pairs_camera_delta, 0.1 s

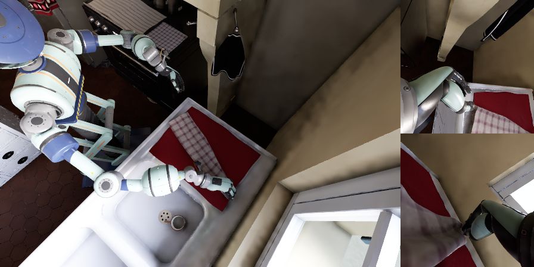R 136 273 867, 43 70 56, 88 -20 -42, 0, tips 14 46 123, 21 52 126, 5 48 125, -13 47 122. L -109 -238 1017, 40 92 5, -42 23 -88, 21, tips 15 -29 125, 21 -64 126, 4 -64 125, -13 -65 122. Camera 1842, 4 -41 -91

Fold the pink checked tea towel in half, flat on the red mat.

R: position x=+2 y=+1 z=+5 thumb thumb_x=+5 thumb_y=+25 thumb_z=-14 index index_x=-2 index_y=-19 index_z=-9 middle middle_x=+0 middle_y=-8 middle_z=-4 ring ring_x=+0 ring_y=+0 ring_z=+0 | L: position x=+0 y=+0 z=+0 grip=+1 thumb thumb_x=+0 thumb_y=+1 thumb_z=+0 index index_x=+0 index_y=+0 index_z=+0 middle middle_x=+0 middle_y=+0 middle_z=+0 ring ring_x=+0 ring_y=+0 ring_z=-1
